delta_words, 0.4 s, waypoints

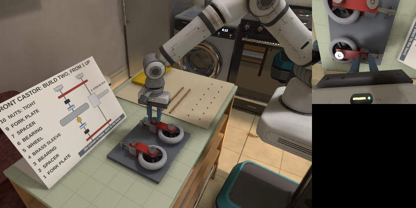R -10 567 683, 0 100 0, -95 0 31, 25. Camera 1453, 0 59 81, 100 1 0

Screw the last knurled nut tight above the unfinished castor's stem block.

R right 1 away 2 tipnear 1 cw 57 close 11
